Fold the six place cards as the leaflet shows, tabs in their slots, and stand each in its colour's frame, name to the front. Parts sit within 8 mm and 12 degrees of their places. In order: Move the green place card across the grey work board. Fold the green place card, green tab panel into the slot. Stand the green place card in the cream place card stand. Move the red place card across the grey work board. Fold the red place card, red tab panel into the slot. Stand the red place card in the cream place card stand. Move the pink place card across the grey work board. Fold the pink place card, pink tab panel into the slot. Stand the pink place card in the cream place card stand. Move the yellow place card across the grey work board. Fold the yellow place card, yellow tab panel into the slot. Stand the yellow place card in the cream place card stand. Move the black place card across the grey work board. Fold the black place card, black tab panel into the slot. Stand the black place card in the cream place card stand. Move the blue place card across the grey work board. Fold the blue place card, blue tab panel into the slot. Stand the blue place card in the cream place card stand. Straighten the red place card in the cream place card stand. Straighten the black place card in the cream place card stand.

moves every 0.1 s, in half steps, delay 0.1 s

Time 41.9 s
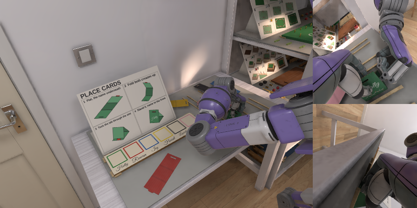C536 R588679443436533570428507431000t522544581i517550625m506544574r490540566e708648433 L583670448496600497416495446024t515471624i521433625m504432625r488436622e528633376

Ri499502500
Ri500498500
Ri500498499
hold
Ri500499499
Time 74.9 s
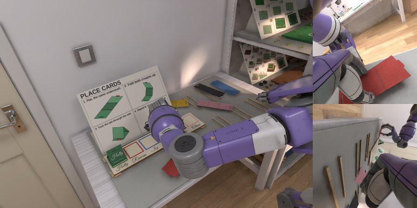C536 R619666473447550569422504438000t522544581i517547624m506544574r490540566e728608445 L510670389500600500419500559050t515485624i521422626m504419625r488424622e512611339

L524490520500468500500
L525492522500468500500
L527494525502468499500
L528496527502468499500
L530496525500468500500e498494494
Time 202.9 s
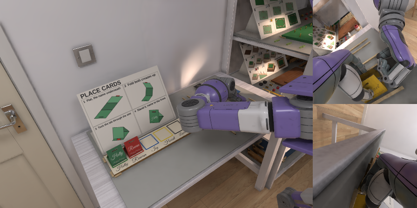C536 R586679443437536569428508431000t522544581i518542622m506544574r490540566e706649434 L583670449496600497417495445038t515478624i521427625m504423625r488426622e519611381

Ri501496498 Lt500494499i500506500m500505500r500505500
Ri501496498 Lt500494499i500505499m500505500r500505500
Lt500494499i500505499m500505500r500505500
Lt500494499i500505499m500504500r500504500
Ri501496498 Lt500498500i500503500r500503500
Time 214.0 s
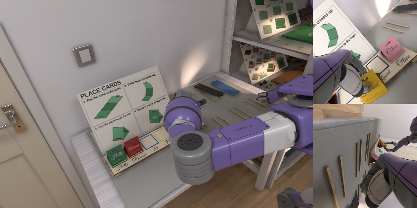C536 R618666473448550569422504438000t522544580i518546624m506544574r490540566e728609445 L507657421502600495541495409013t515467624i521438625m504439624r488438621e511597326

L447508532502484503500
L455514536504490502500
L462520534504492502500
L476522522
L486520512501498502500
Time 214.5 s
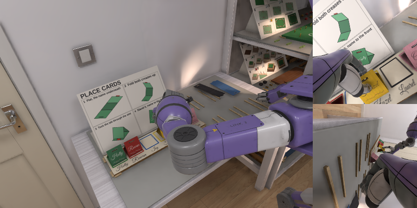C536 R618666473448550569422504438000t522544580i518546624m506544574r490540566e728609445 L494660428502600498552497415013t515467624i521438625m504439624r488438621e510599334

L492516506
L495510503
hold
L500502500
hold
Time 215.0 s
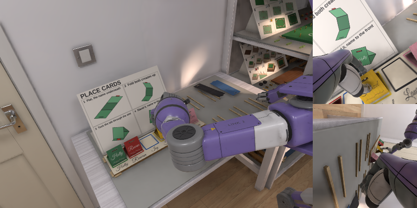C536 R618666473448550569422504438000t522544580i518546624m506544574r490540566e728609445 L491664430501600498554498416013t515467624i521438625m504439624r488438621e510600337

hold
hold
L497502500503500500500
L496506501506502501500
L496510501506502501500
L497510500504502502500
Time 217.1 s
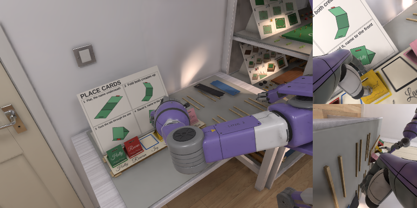C536 R618666473448550569422504438000t522544580i518546624m506544574r490540566e728609445 L490667431500600502552502415024t515472624i521433625m504433625r488433621e510602336

Lt500507500r500494500
hold
Li500499500
Lm500500501
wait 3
L500498500
L502492499
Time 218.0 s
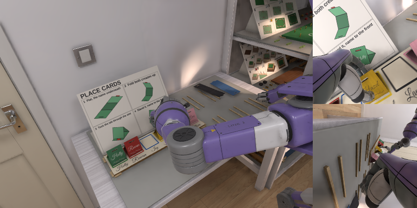C536 R618666473448550569422504438000t522544580i518546624m506544574r490540566e728609445 L490667431500600502552502415046t515484624i521423625m504423626r488422621e510602336

L500482500
L498474501
L500468500
L503464500t500501500i500499500m500499500r500499500
L507462503500502500500
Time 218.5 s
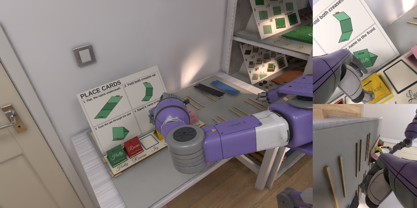C536 R618666473448550569422504438000t522544580i518546624m506544574r490540566e728609445 L490662431500600502552502415046t515484624i521423625m504423626r488422621e510600335

L511464505499506498500t500502500i500498500m500497500r500498500
L520468508497514500500t500503500i500497500m500497500r500497500
L530476511497520500500i500498500
L534482513497522500500t500505500i500496500m500496500r500495500
L531486513494522499500t500502500i500498500m500498500r500498500
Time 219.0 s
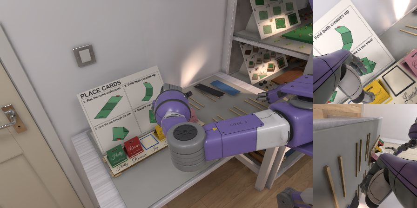C536 R618666473448550569422504438000t522544580i518546624m506544574r490540566e728609445 L495653432500600501544501410052t515486624i521420625m504420626r488419621e510598335

L521490510496516498500t500503500i500496500m500497500r500497500
L512492506499508498500t500502500
hold
L501500502
Le500492503
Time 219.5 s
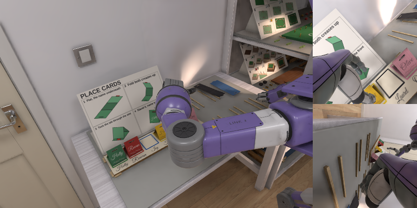C536 R618666473448550569422504438000t522544580i518546624m506544574r490540566e728609445 L500650434501600498533498406060t515490624i521416625m504416626r488416621e509597337

hold
hold
hold
R497500500 B500500499
R494500499500498500500 B500500497
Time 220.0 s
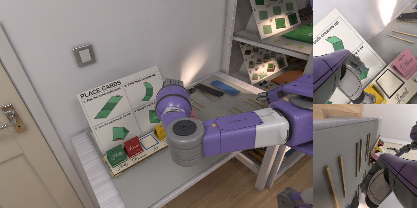C536 R618666473448550569422504438000t522544580i518546624m506544574r490540566e728609445 L500650434501600498533498406060t515490624i521415625m504416626r488415621e509596337

R493500500 B500500495
R492500499500498500500 B500500494
R488500496500496500500 B500500492
R483500497500496500500 B500500490
R482500498500496500500 B500500488
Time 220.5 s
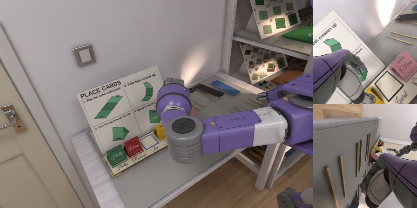C536 R618666473447550569422504437000t522544580i518546624m506544574r490540566e729609445 L502650437501600498531498405060t515490624i521415625m504416626r488415621e509596340

R481500497500494500500 B500500487
R478500496500494500500 B500500485
R475500496500494500500 B500500483
R472500495500492500500 B500500482
R471500496500492500500 B500500481
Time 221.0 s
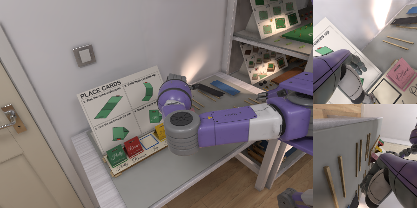C536 R618666473448550569422504438000t522544580i518546624m506544574r490540566e729611444 L506650444501600498526498403060t515490624i521415625m504416626r488415621e508596347

R469500495498492501500 B500500480
R467500494498492501500 B500500478
R467500494500490500500 B500500478
R464500494500490500500 B500500477
R464500494500490500500 B500500477
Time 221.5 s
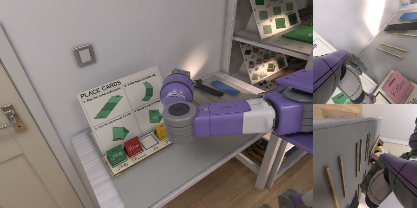C536 R619666473447550569422504438000t522544580i518546624m506544574r490540566e730613443 L513650454501600498518498402060t515490624i521415625m504416626r488415621e507596357

R464500494500490500500 B500500476
R464500494500490500500 B500500476
R464500494500490500500 B500500476
R464500494500492500500 B500500476
R464498494500492500500 B500500476
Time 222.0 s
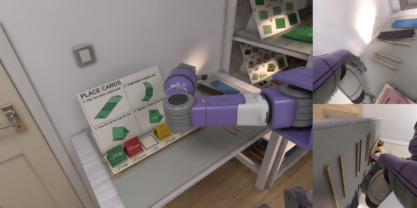C536 R619666473447550569422504437000t522544580i518546624m506544574r490540566e730614442 L522650465500600498510498400060t515490624i521415625m504416626r488415621e508596368

R464500494500490500500 B500500476
R465500495500490500500 B500500477
R467500494500492500500 B500500478
R467500494499492498500 B500500478
R469500495499492498500 B500500479
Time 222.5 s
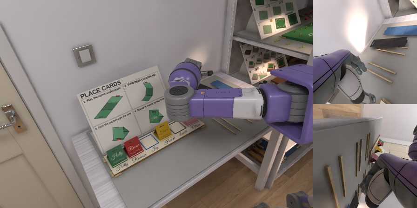C536 R619666473447549569422504438000t522544580i518546624m506544574r490540566e730615441 L532650475500600498501498400060t515490624i521415625m504416626r488415621e509596380

R472500495500492500500 B500500481
R472500495500492500500 B500500482
R473500497500494500500 B500500483
R476500497500494500500 B500500484
R478500496500494500500 B500500486
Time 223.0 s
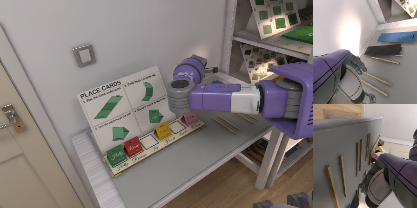C536 R619666473448550569422504438000t522544580i518546624m506544574r490540566e730614440 L541650482500600498493498400060t515490624i521415625m504416626r488415621e511596389

R481498497500494500500 B500500488
R485500496 B500500489
R487500499500498500500 B500500491
R489500498500496500500 B500500493
R492500499 B500500495
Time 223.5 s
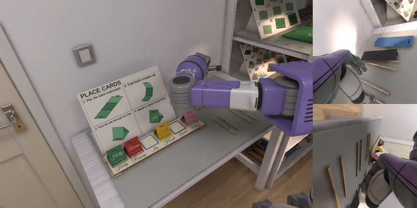C536 R619666473448550569421504438000t522544580i518546624m506544574r490540566e730613440 L546650486500600498489498401060t515490624i521415625m504416626r488415621e512596395

B500500496
R497500500
hold
hold
hold
L503504505500504500500
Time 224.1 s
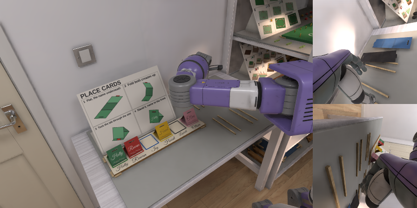C536 R619666473448550569422504438000t522544580i518546624m506544574r490540566e730613440 L548650487500600498488498401060t515490624i521415625m504416626r488415621e513596396

L510508515500508500500i500501500
L522520531498516501500
L532528546497526502500
L534532556497532502500
L535532561500532503500t500499500
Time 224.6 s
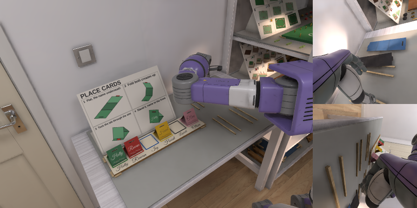C536 R619666473448550569422504438000t522544580i518546624m506544574r490540566e730613440 L553655495499600496473496404060t515491624i521416625m504416626r488415621e516598403

L535534564500532503500
L534534566498534501500
L533532565498534501500
L532532560500534503500
L530534550500530503500
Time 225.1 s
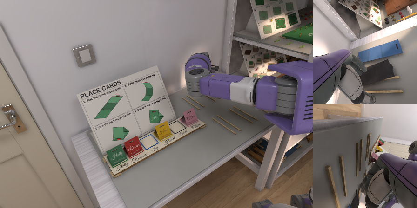C536 R619666473448550569422504438000t522544580i518546624m506544574r490540566e730613440 L562664512496600495444494417059t515490624i521416625m504416626r488415621e530605423

L526536541500524503500
L519534531500518503500
L512532521500516503500
L506526513
L503522505501504502500
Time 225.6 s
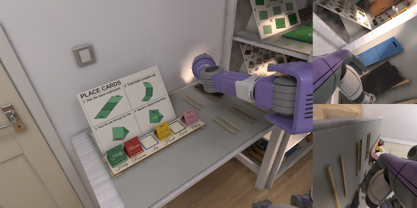C536 R619666473448550569422504438000t522544580i518546624m506544574r490540566e730613440 L568672520494600495430492429059t515490624i521416625m504416626r488415621e549610436

L501514502
hold
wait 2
L500502500
L500506500
hold
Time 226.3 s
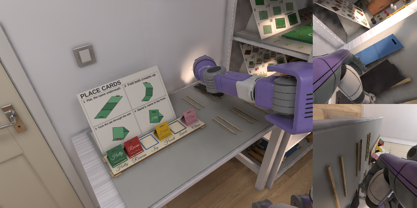C536 R619666473448550569422504438000t522544580i518546624m506544574r490540566e730613440 L568676521493600495428492431059t515490624i521416625m504416626r488415621e551611437

L502504499
L502504499
L500504500
L500502500
hold
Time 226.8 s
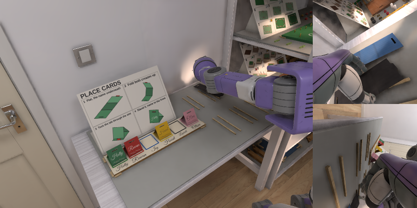C536 R619666473448550569422504438000t522544580i518546624m506544574r490540566e730613440 L569677521493600495428492431059t515490624i521416625m504416626r488415621e552612437

hold
Lt500497500i500503500m500503500r500503500
Lt500492500i500508500m500509500r500508500
Lt500498500i500501500m500501500r500506500
Lt500493500i500502500m500502499r500504500
Lt500493500
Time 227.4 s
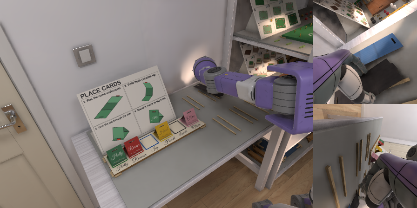C536 R619666473448550569422504438000t522544580i518546624m506544574r490540566e730613440 L569677521493600495428492431053t515488624i521421626m504418626r488422621e552612437

Lr500501500
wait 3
L500502500
L500500500
L500496500
L500494500
L500490500502500499500
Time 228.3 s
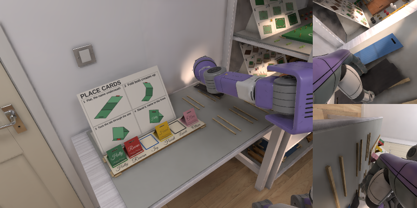C536 R619666473448550569422504438000t522544580i518546624m506544574r490540566e730613440 L569676521493600495428491431050t515484625i521420626m504418625r488423621e552612437

L500488497504500495500
L500484493505498494500
L500484490505498494500e465494481
L500486490505500494500
L500490493504500495500
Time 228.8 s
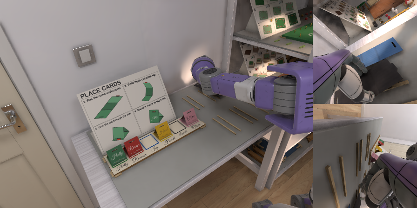C536 R619666473448550569422504438000t522544580i518546624m506544574r490540566e730613440 L569673520497600499429497430050t515484625i521420626m504418625r488423621e546611434

L499494496502500496500
hold
hold
hold
L500500493500498500500
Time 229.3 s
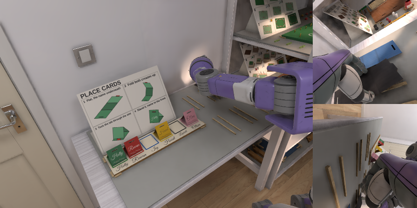C536 R619666473448550569422504438000t522544580i518546624m506544574r490540566e730613440 L569671519499600501429500430050t515484625i521420626m504418625r488423621e543611432

L500500486500494500500
L501500470500486500500
L506498457500478500500
L508498448499474498500
L508500445499472498500
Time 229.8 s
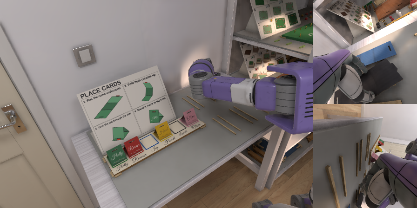C536 R619666473448550569422504438000t522544580i518546624m506544574r490540566e730613440 L570671511499600500438500421050t515484625i521420626m504418625r488423621e534610425

L509502440499472498500
L513500438499472498500e461484454
L513498438499472498500
L513494438499470498500
L512494440499470498500
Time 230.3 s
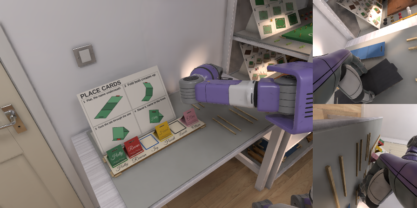C536 R619666473448550569422504438000t522544580i518546624m506544574r490540566e730613440 L572671495500600500461500408050t515484625i521420626m504418625r488423621e523607413

L511492446499472498500
L509498447497472500500
L511498453498472501500
L512500455500472500500
L513502459499472498500
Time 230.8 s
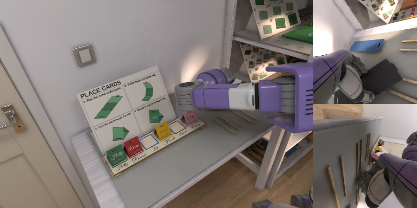C536 R619666473448550569422504438000t522544580i518546624m506544574r490540566e729613440 L575669480500600500487500401050t515484625i521420626m504418625r488423621e518608404

L513504462499470498500e501506502
L515504463500470500500
L517502461498472501500
L514500461498472501500
L513502462500472500500
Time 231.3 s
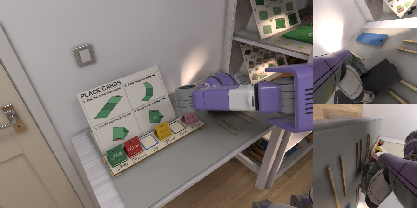C536 R619666473448550569422504438000t522544580i518546624m506544574r490540566e730613440 L579670471501600500512500401050t515484625i521420626m504418625r488423621e519610404

L513502462500472500500
L511504460498472501500
L513504462498472501500
L514506461498470501500
L515506463500474500500
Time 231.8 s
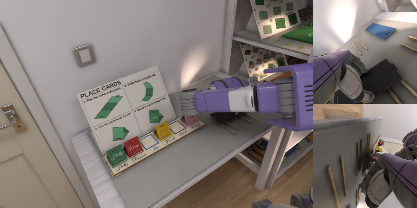C536 R619666473448550569422504438000t522544580i518546624m506544574r490540566e730613440 L582671460500600500538500408050t515484625i521420626m504418625r488423621e522616406

L513508466500480500500
L511508473498486501500e515512511
L509510482498492501500
L506512488
L503512493
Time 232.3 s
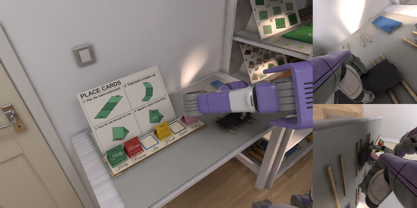C536 R619666473448550569422504438000t522544580i518546624m506544574r490540566e730613440 L585673452500600500554500416050t515484625i521420626m504418625r488423621e526621409

L500506497
hold
hold
hold
L503504500
L503506500500498500500
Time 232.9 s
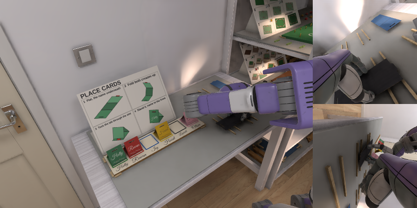C536 R619666473448550569422504438000t522544580i518546624m506544574r490540566e730613440 L585674451500600500554500416050t515484625i521420626m504418625r488423621e526622409

L503506500
L501504502
L500504500
L502502499
hold
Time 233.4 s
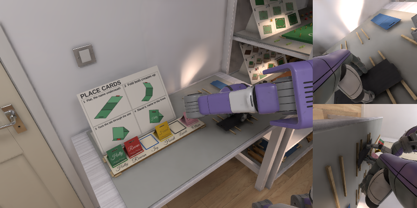C536 R619666473448550569422504438000t522544580i518546624m506544574r490540566e730613440 L586676451500600500554500416050t515484625i521420626m504418625r488423621e527623409

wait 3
Lt500501500i500499500m500501500r500497500
Lt500504500i500497500m500499500r500494500
Lt500505500i500496500r500494500
Lt500505500
hold
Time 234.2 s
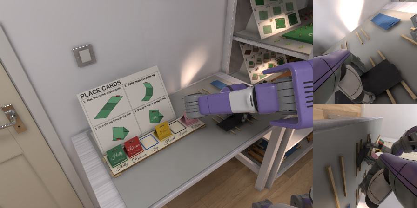C536 R619666473448550569422504438000t522544580i518546624m506544574r490540566e730613440 L586676451500600500554500416056t515488625i521417626m504417625r488417621e527623409

Lt500505500i500496500m500496500r500495500
L500498500t500506500i500494500m500494500r500494500
hold
L500498500m500497500
Lr500499500
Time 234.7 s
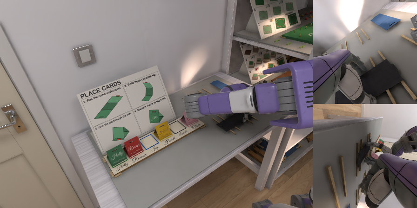C536 R619666473448550569422504438000t522544580i518546624m506544574r490540566e730613440 L586675451500600500554500416069t515495625i521411626m504411625r487411621e527623409

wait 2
L500498500500502500500
L501496502
L501488504499506498500
L502482506496512498500
L501480509497518500500
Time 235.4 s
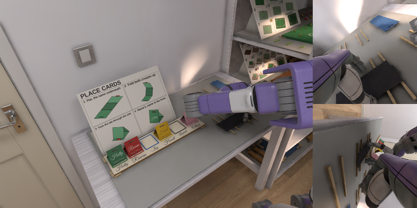C536 R619666473448550569422504438000t522544580i518546624m506544574r490540566e730613440 L586673452501600499551499414070t515495625i521411626m504411625r487410621e527622409

L501482512497522500500
L501482512496528498500
L502482510496532498500
R498500497 L501482512496532498500e481468487
R496502491 L501482512496532498500t500501500i500499500m500499500r500499500
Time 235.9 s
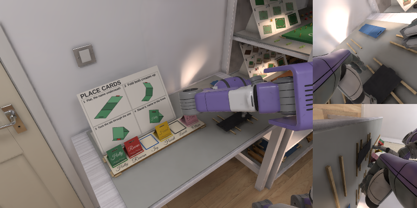C536 R619666473448550569422504438000t522544580i518546624m506544574r490540566e730613440 L587668454501600496529495404070t515495625i521411626m504411625r487410621e522616407

R492504479503498500500 L500484510496532498500
R487504468 L500486507494532499500t500503500i500498500m500498500r500498500
R483504461503500500500 L502484503493530500500m500498500r500498500
R479504459504498502500 L504484502493530500500t500503500i500497500m500497500r500497500
R481504459504498502500 L506484501491530501500
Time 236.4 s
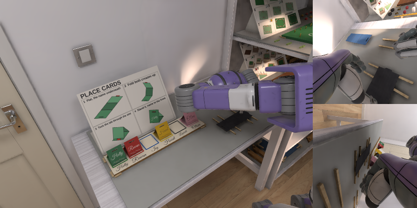C536 R616667465447548570422505437000t522544580i518546624m506544574r490540566e730621436 L587664456499599490499490401074t515498625i521409626m504409625r487408622e519609404

R481506459504498502500 L503486500491530501500t500503500i500496500m500496500r500496500
R479506459504498502500 L503486500491530501500
R474504459504498502500 L504486502491532501500t500504500i500497500m500496500r500497500
R466508462504496502500 L505484504491532501500r500498500e501480512
R458512468505496504500 L507484503491530501500t501503500i500497500m500497500r500497500
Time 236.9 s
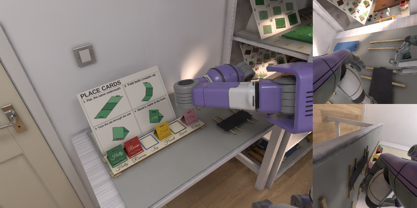C536 R609668454445545570423506436000t522544580i518546624m506544574r490540566e727632430 L588660456494598483470481406084t514503625i521404626m504404625r487404622e518605404

R452512470507494503500 L507486500491530504500
R448510471508494504500 L507488500491530504500t500503500i499497500m500497500r500496500
R448510471506494505500 L510492500490530507500
R452510473505494504500 L513494501489530508500t500503500i500497500m500497500r500497500
R457514481504496502500 L514494500490530510500m500497500r500498500
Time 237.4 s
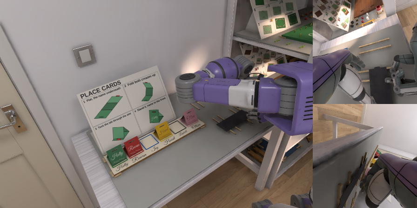C536 R595671446439538570427507432000t522544580i518546624m506544574r490540566e716644428 L590657456483596477446472421092t515507625i521400626m504400625r487399622e519602409

R469516490 L514494500490528510500t500503499i500497499m500496500r500497500
R477516494501498502500 L516494499490528510500r500497500
R482512498 L516494499490528510500t500503499i500497499m500497500r500497500
R490508500 L513496498491526508500r500498500
R494504499 L510496498491524508500
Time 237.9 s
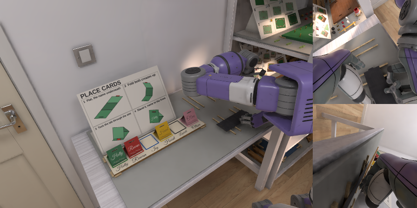C536 R588675444438536569428507431000t522544580i518546624m506544574r490540566e709649427 L593655456469592475431460439096t515510624i521399626m504395625r487395622e525601418

R496502498 L507496500493516505500t500501500i500498499m500499500r500499500
L504498502497510502500
hold
hold
hold
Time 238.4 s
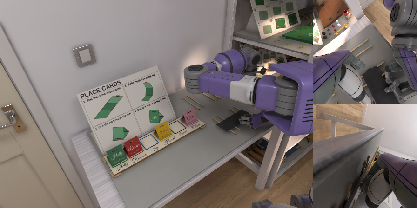C536 R587675444438537569428507431000t522544580i518546624m506544574r490540566e708649427 L595654456462589475426455451096t515512623i521398626m504394625r487393622e529601422

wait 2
R499502498
R498506497
R499506498
R500506500
R500506500
R499506498
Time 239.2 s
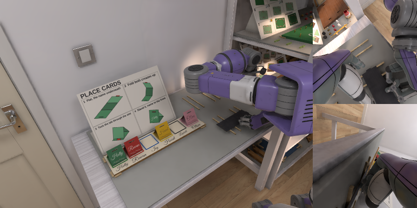C536 R587677443438537569428508431000t522544580i518546624m506544574r490540566e707650427 L595654456462589475426455451096t515512623i521398626m504394625r487393622e529601422

R500506500
R500506500i499502501
R500508500
R500510500i499503501
hold
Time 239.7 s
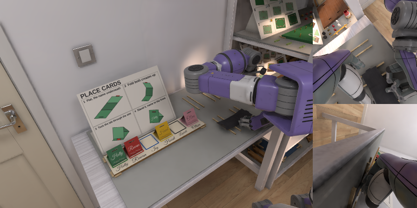C536 R587678443437536569428507431000t522544581i517546624m506544574r490540566e707650426 L595654456462589475426455451096t515512623i521398626m504394625r487393622e529601422

R500508500
R500508500i499503501 L500500500
R500508500
Ri499504501
hold
